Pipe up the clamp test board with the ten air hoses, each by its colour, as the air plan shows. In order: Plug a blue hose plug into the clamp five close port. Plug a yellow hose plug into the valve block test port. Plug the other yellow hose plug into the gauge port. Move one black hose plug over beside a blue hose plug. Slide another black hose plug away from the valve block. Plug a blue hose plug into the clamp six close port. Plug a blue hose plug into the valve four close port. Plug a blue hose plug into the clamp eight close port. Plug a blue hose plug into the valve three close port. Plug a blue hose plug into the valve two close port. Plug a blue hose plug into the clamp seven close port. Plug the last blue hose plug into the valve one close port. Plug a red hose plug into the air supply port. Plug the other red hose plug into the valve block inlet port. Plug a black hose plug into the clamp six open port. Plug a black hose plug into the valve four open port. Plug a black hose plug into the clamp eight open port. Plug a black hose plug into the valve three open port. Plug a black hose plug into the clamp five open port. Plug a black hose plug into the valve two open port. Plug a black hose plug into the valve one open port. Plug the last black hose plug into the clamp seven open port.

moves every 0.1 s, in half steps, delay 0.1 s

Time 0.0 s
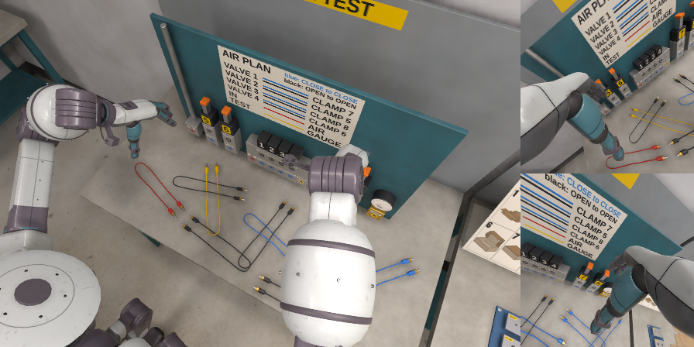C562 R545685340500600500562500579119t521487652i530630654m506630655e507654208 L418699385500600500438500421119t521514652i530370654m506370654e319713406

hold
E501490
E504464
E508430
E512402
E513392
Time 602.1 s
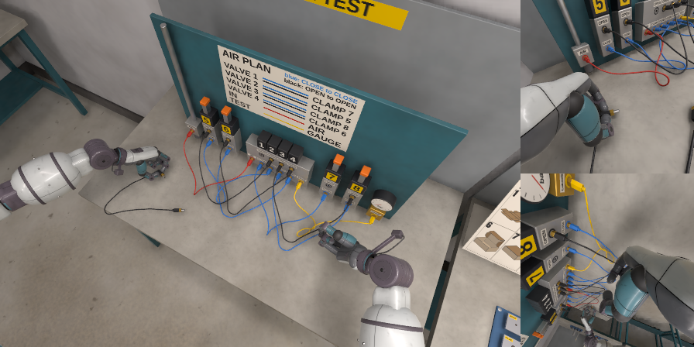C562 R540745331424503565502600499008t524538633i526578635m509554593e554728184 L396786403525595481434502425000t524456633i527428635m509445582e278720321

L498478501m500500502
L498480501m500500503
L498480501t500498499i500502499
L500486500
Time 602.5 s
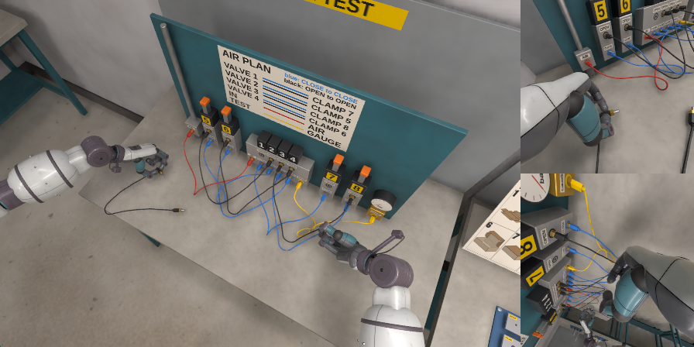C562 R540745331424503565502600498008t524538633i526578635m509554593e554728184 L395782403525595481434502425000t524456633i527427635m509445584e277719321

L501492502
hold
hold
L500498500
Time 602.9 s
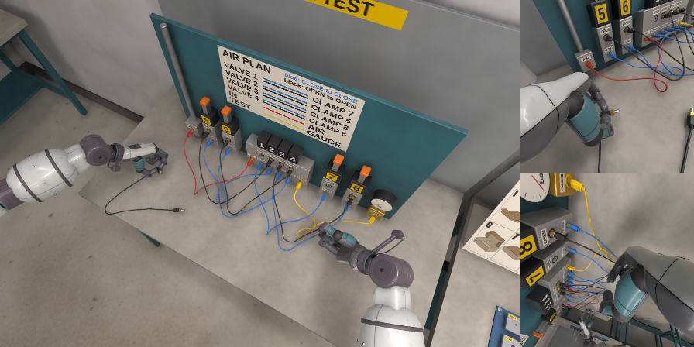C562 R540745331424503565502600498008t524538633i526578635m509554593e554728184 L395781403525595481434502425000t524456633i527427635m509445585e277719321

L506488499499492503500t500496498i501504498
L511474496497484504500t500495498i501506498m500500498
L522462490494476506500t500494497i501507497m500500496e504478507
L526456486494470506500t501493497
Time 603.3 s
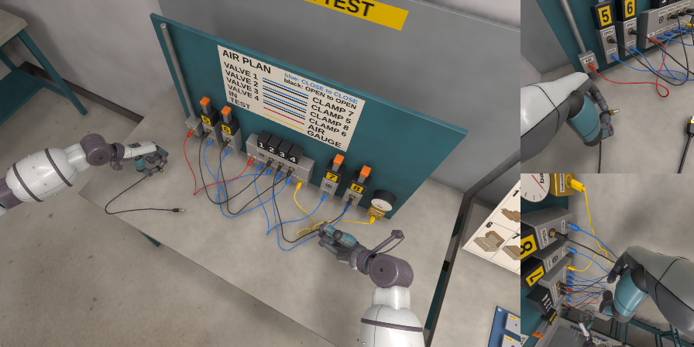C562 R540745331424503565502600498008t524538633i526578635m509554593e554728184 L397777402525595481442499419000t524455633i527428636m509445583e278716321

L531450485494466506500t501492496i502508495m500499497
L531454485494466506500t501491496i502510495m500499498
L532460487494466506500t501490495i502511494m500499498
L534466488492466507500t501489494i502512493
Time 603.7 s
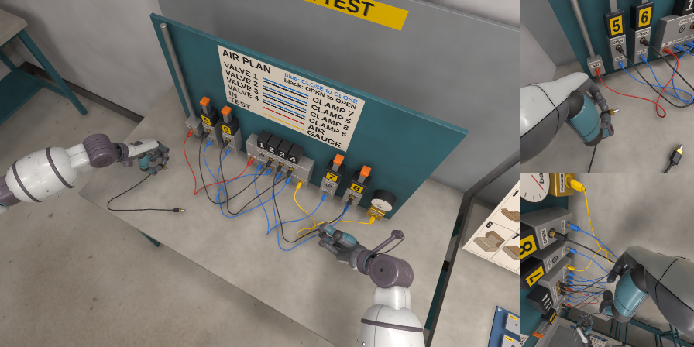C562 R540745331424503565502600498008t524538633i526578635m509554593e554728184 L404767399526595483463494407000t525455633i527428636m509444579e280714324

L535470485491466505500
L538472482488468502500e535492522
L536476478488468502500
L539478476488468502500
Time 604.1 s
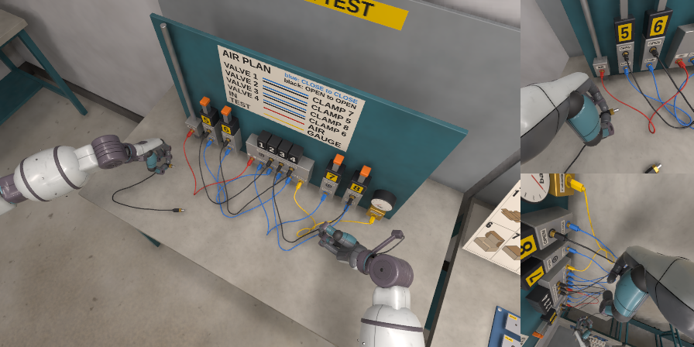C562 R540745331424503565502600499008t524538633i526578635m509554593e554728184 L411762396529594482486486402000t525455633i527428636m509444579e287712328

L541482475486468503500
L546480475485470501500
L547480474485470501500
L548478471487468501500e554492528
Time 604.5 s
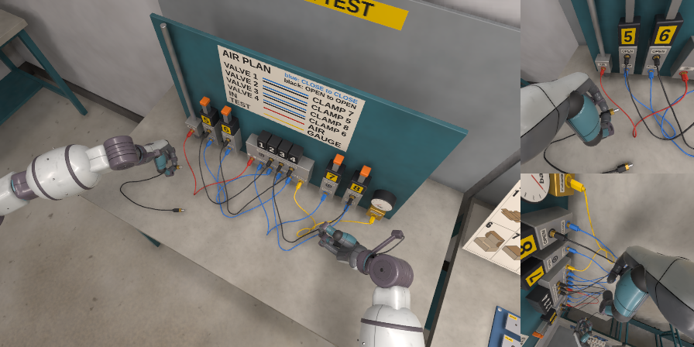C562 R540745331424503565502600498008t524538633i526578635m509554593e554728184 L420758391533592480508476403000t525454633i527428636m509444579e297713333

L548480471488468502500
L548484471486470503500
L549490473485470501500
L550496475485468501500
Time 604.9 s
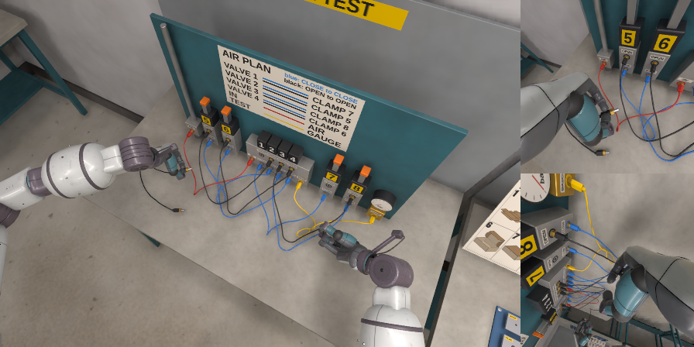C562 R540745331424503565503600499008t524538633i526578635m509554593e554728184 L430754385537590479530467410000t525454633i527428636m509444579e308712338

L552496478487468501500
L555496479487470498500e564500517
L557500475488470495500
L560504472487468493500
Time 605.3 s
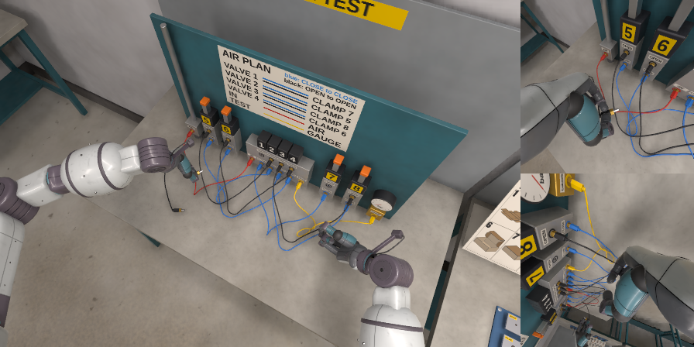C562 R540745331424503565502600498008t524538633i526578635m509554593e554728184 L441753380543588480548458423000t525454633i527428636m509444579e320713341

L564506472486468492500
L571504475488470491500
L571504479489470492500e567510506
L571504484489470492500t500490496
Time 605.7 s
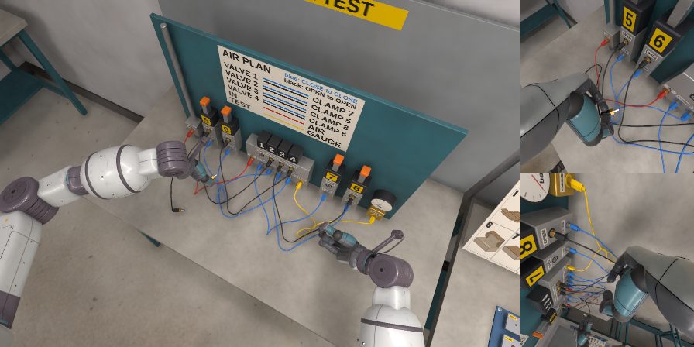C562 R540745331424503565502600498008t524538633i526578635m509554593e554728184 L455754375553583483561449439000t525454632i527428636m509444579e334717343

L570502491488468491500
L569504497488470491500
L566504507488472491500
L562506518490476490500e556506499
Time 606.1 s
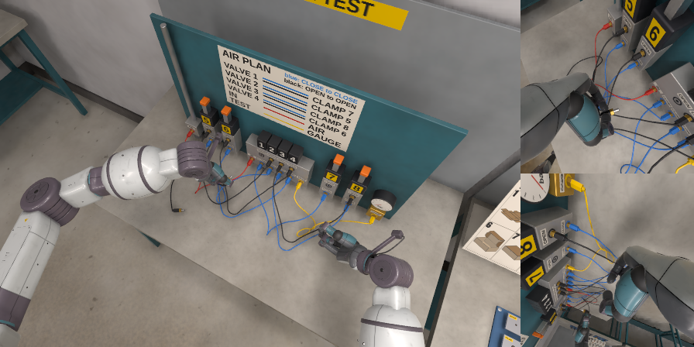C562 R540745331424503565502600498008t524538633i526578635m509554593e554728184 L470755375561578488568440458000t525454633i527428636m509444579e348720343

L565508535494486489500
L566508546499496489500
L562508550501502490500
L553506546501502490500
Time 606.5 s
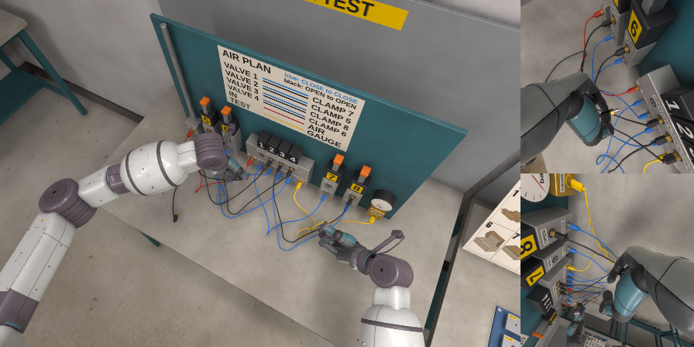C562 R540745331424503565503600498008t524538633i526578635m509554593e554728184 L483756383567574488566434464000t525454633i527428636m509444579e360720342

L539504538
L524502528502500495500e522494499
L511500517503500496500
hold
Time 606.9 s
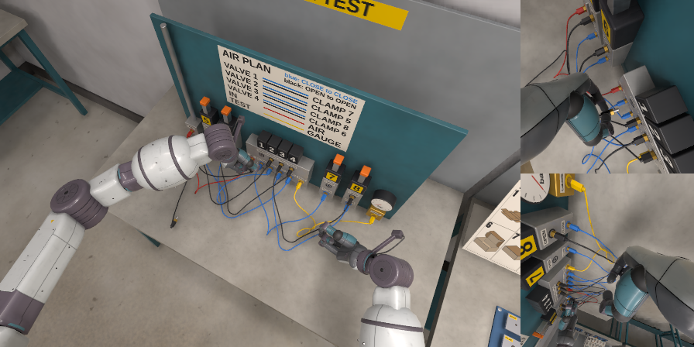C562 R540745331424503565502600498008t524538633i526578635m509554593e554728184 L489757389569571488564432463000t525454633i527428636m509444579e365720342

Lt499493497i502510494
L500500500t499497499i502507496m500500499
hold
L507500508498496501500
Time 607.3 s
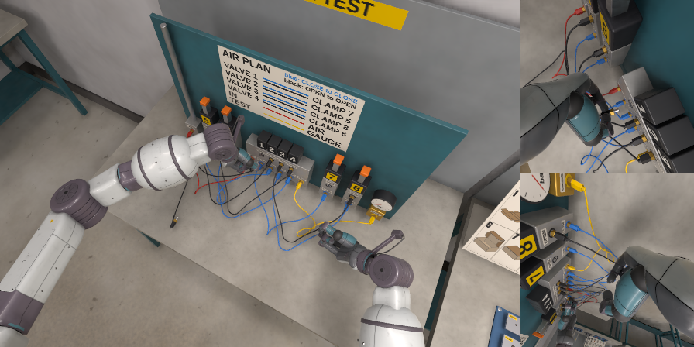C562 R540745331424503565503600498008t524538633i526578635m509554593e554728184 L489757389569571489563432463000t524455633i528428636m509444578e365720342

L512498518496492502500i501506496
L517494523495490503500
L515494519495492503500
L508496511496494502500t500494498i501507496m500500501
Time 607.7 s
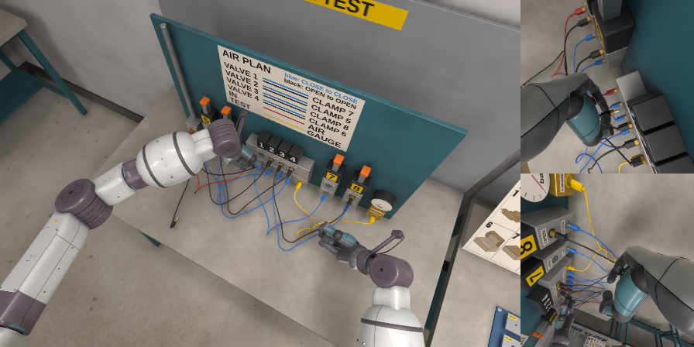C562 R540745331424503565502600498008t524538633i526578635m509554593e554728184 L492756393569572490566432469000t524456633i528429635m509444578e372718341

Lt500495498i501506496
hold
hold
L501500502
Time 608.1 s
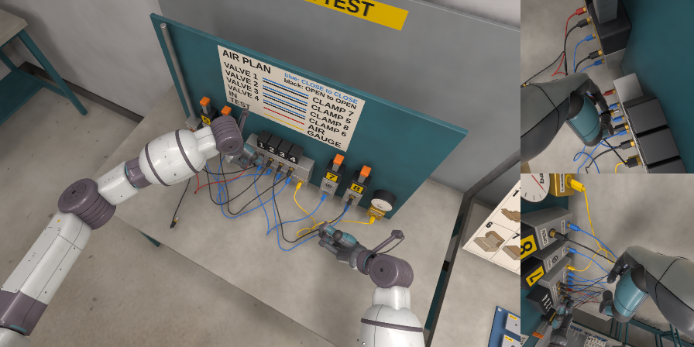C562 R540745331424503565503600498008t524538633i526578635m509554593e554728184 L492756394569572491567432470000t524455633i528428635m509444579e372717341

L500502504
L501502506
L499502507
hold
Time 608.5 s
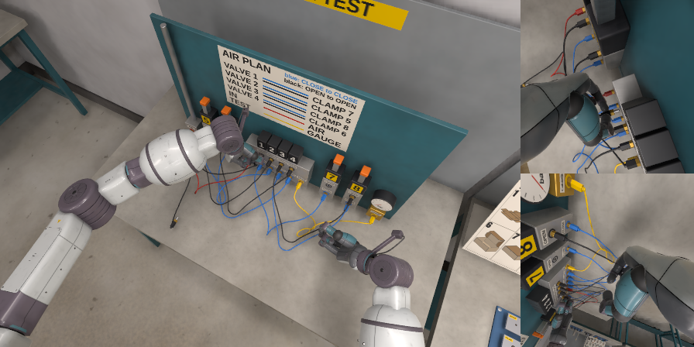C562 R540745331424503565502600498008t524538633i526578635m509554593e554728184 L492756395569572490567432470000t524455633i528428635m509444579e373717340

hold
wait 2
L501500502
L503500505
L504500507
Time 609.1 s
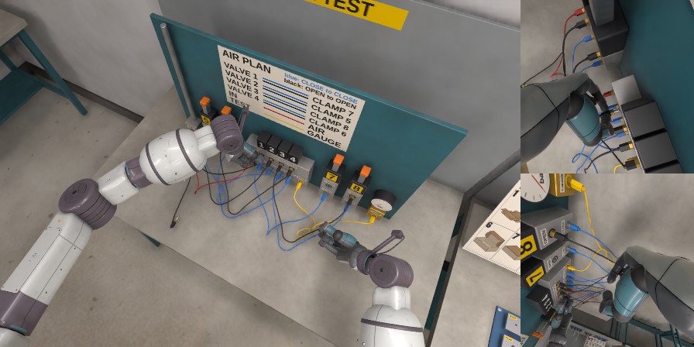C562 R540745331424503565502600498008t524538633i526578635m509554593e554728184 L492756395569572490567432470000t524455633i528428635m509444579e373717340

L504500507
L504500507
hold
hold
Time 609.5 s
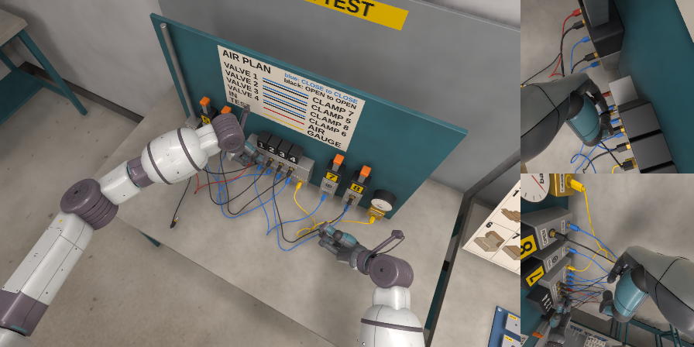C562 R540745331424503565503600498008t524538633i526578635m509554593e554728184 L493756396569572490567432470000t523455633i528428635m509444579e375717340

Lt501494497i501507496
Lt501493497i501508496
Lt502490495i502511494
L502500504t502486493i502514492
L503500505t502488494i502512493
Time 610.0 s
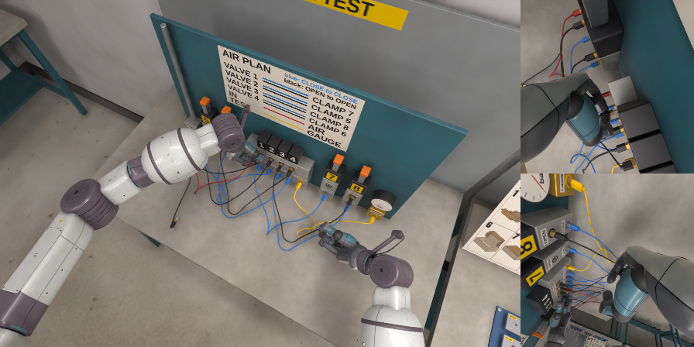C562 R540745331424503565502600498008t524538633i526578635m509554593e554728184 L493756396569572491567432470000t523455633i528429635m509444579e375717340

L504500507502498499500t503486493i503514492
L504500507t503484492i503516490
L504500511t504482491i504518489
L508496514t504480489i502520487
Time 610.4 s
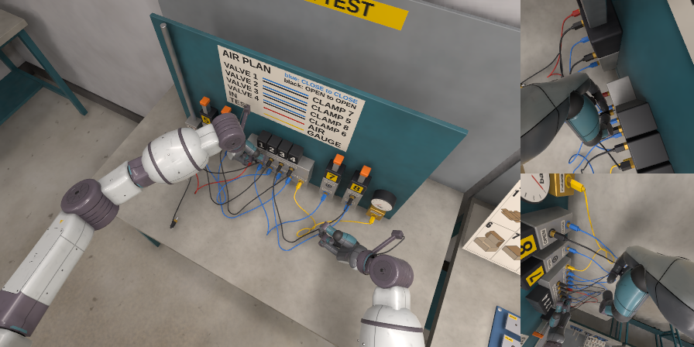C562 R540745331424503565502600498008t524538633i526578635m509554593e554728184 L494757397569572492567432470000t523454633i532428636m509444579e376717340

L507494512
hold
hold
L505502509
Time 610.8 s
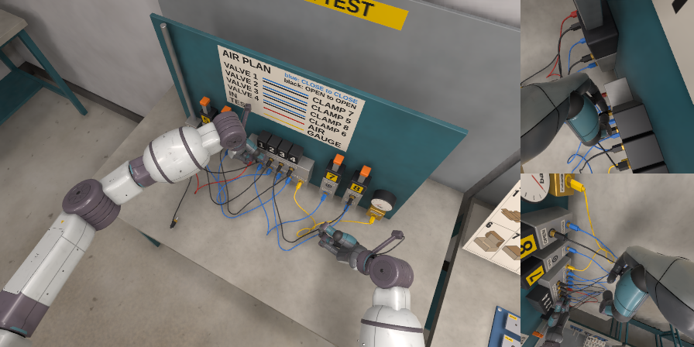C562 R540745331424503565503600499008t524538633i526578635m509554593e554728184 L494756398569572492567432470000t521454633i527428636m509444579e377716340

L508500510
L508500511
L508500511
L508500511
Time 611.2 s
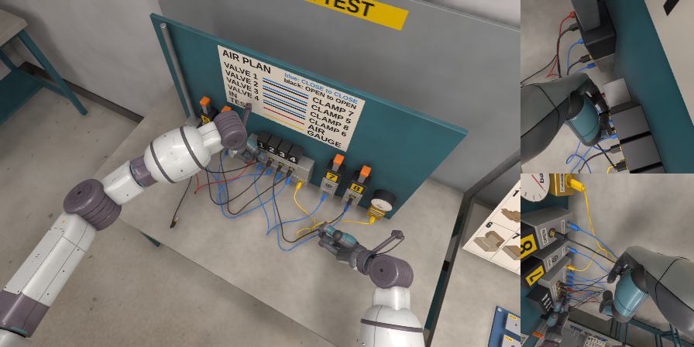C562 R540745331424503565503600499008t524538633i526578635m509554593e554728184 L495756399569572492567432470000t521454633i527428636m509444579e378716339

L507500512
hold
L507502512
hold
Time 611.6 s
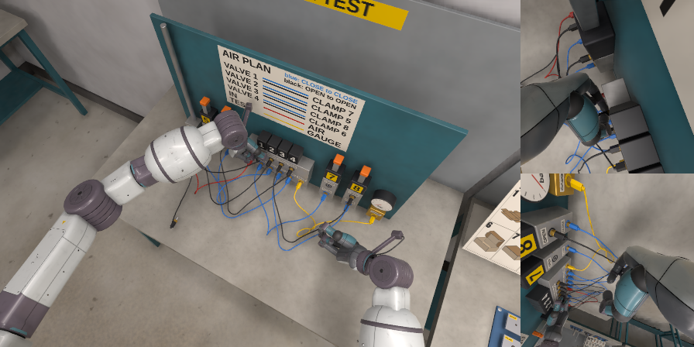C562 R540745331424503565503600499008t524538633i526578635m509554593e554728184 L495756399569572492567432470000t520454632i527428636m509444579e378716339

hold
L506500506
L503500501
L501500497
L501502493e494494501
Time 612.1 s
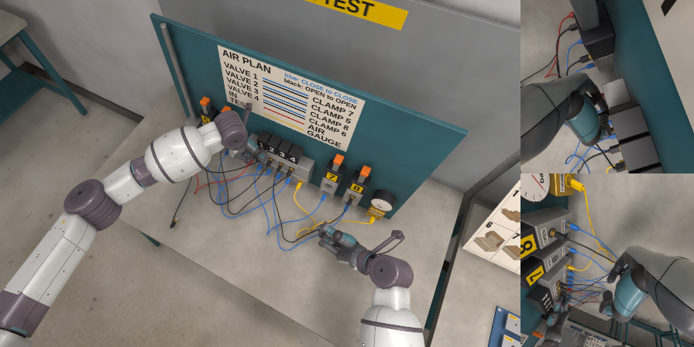C562 R540745331424503565503600498008t524538633i526578635m509554593e554728184 L495756399569572492567432470000t520454633i527428636m509444579e378716340

hold
L502500495
hold
hold
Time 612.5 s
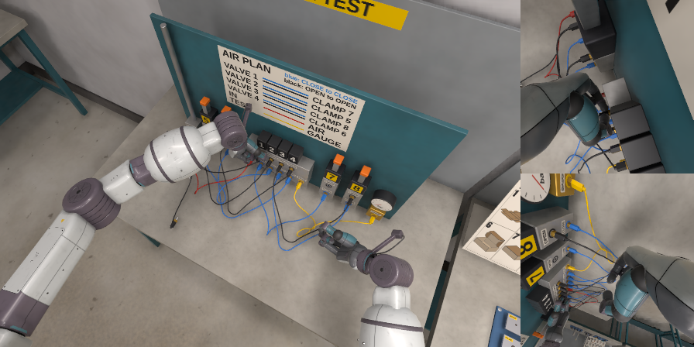C562 R540745331424503565502600498008t524538633i526578635m509554593e554728184 L495756399569572492567432470000t522454633i527428636m509444579e377715340

Lt504485492i503515491
Lt501495497i501506497
Lt500501500i500499500
hold
Lt500501500i500499500
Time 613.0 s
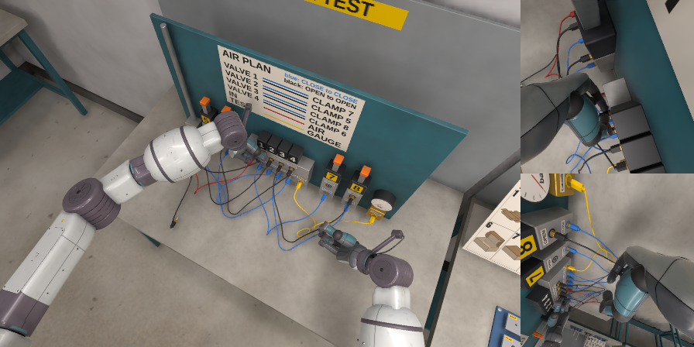C562 R540745331424503565502600498008t524538633i526578635m509554593e554728184 L495756399569572492567432470000t522455633i527427636m509444579e377715340

Lt500501500i500499500
L501502497t500504500i500497500
Lt501508501i499493500m500501504
Lt502507500i499493499m500502508
Lt502503500i499497499m500502509
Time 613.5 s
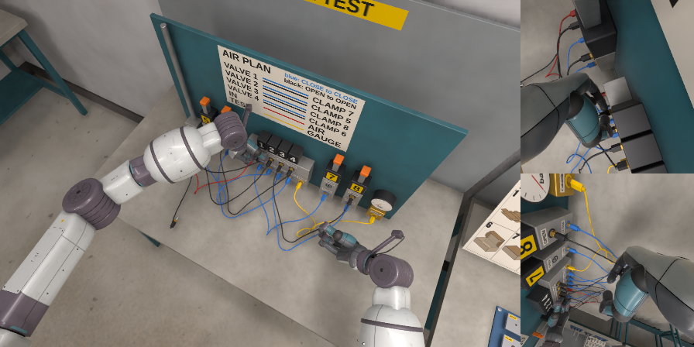C562 R540745331424503565502600498008t524538633i526578635m509554593e554728184 L495756398569572492567432470007t522460633i526422636m509445581e377715340

Lm500500508
Li500502500m500500506
Li500501500
Lm500500502
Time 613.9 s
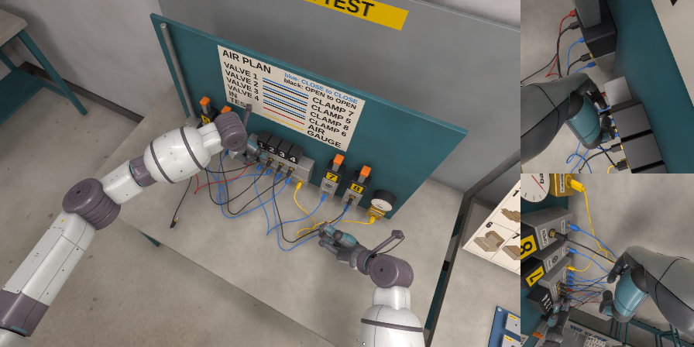C562 R540745331424503565502600498008t524538633i526578635m509554593e554728184 L495756398569572492567432470008t524462633i526421635m509446591e377715340

hold
L498498501
L491492500m500500501
L483484498
L471476493
